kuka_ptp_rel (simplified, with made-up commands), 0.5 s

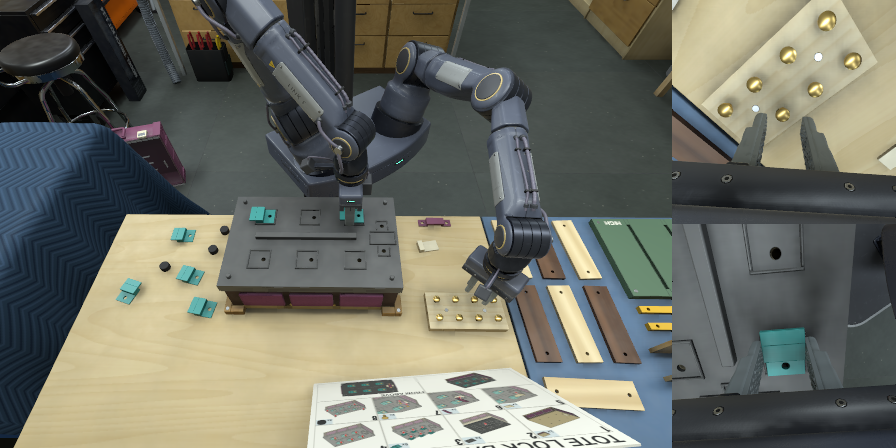R joints 10 4 15 131 -28 50 149, 308 -227 151, 0 0 -100, -81 58 0, 39. L joints -21 80 19 37 -38 77 -42, 608 -84 62, 0 0 -100, -99 -16 0, 33. Torso joints 530. Base. Camera 692 -527 770, -49 33 -81, 57 82 -1

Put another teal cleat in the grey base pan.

R: PTP_REL {A1 0.06, A2 0.63, A3 -0.20, A4 0.06, A5 -0.47, A6 -0.46, A7 0.35}
R: GRIP(54.0)
